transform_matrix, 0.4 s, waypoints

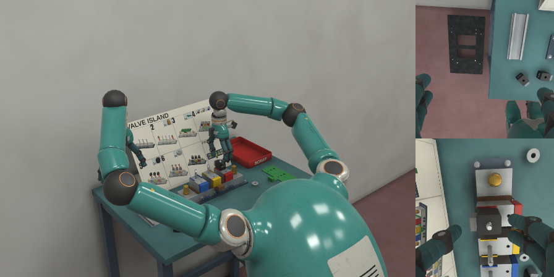R 536 -100 129, 0 1 -100, -100 0 0, 57, tips 0 -37 145, 12 37 146, -12 36 147. L 470 346 261, 0 0 -100, 0 -100 0, 126, tips 0 75 145, 12 -74 147, -12 -74 147. Base. Camera -750 920 1007, 72 -54 -44, -61 -79 -3
right matrix: 0.002 -1.000 0.001 0.536 -1.000 -0.002 0.005 -0.100 -0.005 -0.001 -1.000 0.129; gripper: 0.057; thumb: 0.000 -0.037 0.145; index: 0.012 0.037 0.146; middle: -0.012 0.036 0.147
left matrix: 1.000 0.000 -0.001 0.470 0.000 -1.000 0.000 0.346 -0.001 0.000 -1.000 0.261; gripper: 0.126; thumb: 0.000 0.075 0.145; index: 0.012 -0.074 0.147; middle: -0.012 -0.074 0.147
base: 0.000 0.000 0.000

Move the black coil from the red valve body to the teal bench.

right matrix: 0.002 -1.000 0.000 0.536 -1.000 -0.002 0.006 -0.100 -0.006 0.000 -1.000 0.101; gripper: 0.043; thumb: 0.000 -0.030 0.145; index: 0.012 0.029 0.146; middle: -0.012 0.029 0.147
left matrix: 1.000 0.000 0.000 0.470 0.000 -1.000 0.000 0.346 0.000 0.000 -1.000 0.261
base: -0.001 0.000 0.000
